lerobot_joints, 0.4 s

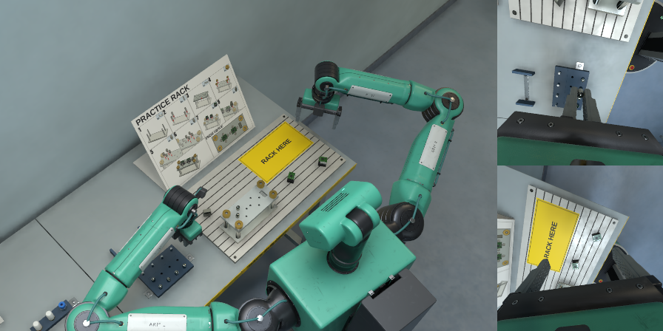R joints 117 61 -99 110 -73 99 -81, 514 -326 193, 0 0 -100, -76 -65 -1, 110. L joints 101 60 -83 130 -75 99 -8, 418 245 137, -1 1 -100, -98 -18 1, 11. Torso joints 542. Base. Camera -269 593 1616, 44 -36 -82, -59 -81 4
{"right_j1.pos": 117.2, "right_j2.pos": 61.2, "right_j3.pos": -98.5, "right_j4.pos": 110.2, "right_j5.pos": -72.6, "right_j6.pos": 99.5, "right_j7.pos": -80.6, "right_grip.pos": 100, "left_j1.pos": 101.4, "left_j2.pos": 59.8, "left_j3.pos": -83.5, "left_j4.pos": 130.3, "left_j5.pos": -74.8, "left_j6.pos": 99.0, "left_j7.pos": -7.9, "left_grip.pos": 10, "t1.pos": 542.3, "forward.pos": 0.0, "left.pos": 0.0, "turn_left.pos": 0.0}

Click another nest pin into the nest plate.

{"right_j1.pos": 117.2, "right_j2.pos": 61.3, "right_j3.pos": -98.6, "right_j4.pos": 110.4, "right_j5.pos": -72.6, "right_j6.pos": 99.3, "right_j7.pos": -80.6, "right_grip.pos": 100, "left_j1.pos": 102.5, "left_j2.pos": 43.4, "left_j3.pos": -84.9, "left_j4.pos": 128.8, "left_j5.pos": -74.1, "left_j6.pos": 94.9, "left_j7.pos": 6.5, "left_grip.pos": 0, "t1.pos": 543.5, "forward.pos": -0.2, "left.pos": -0.2, "turn_left.pos": 0.0}
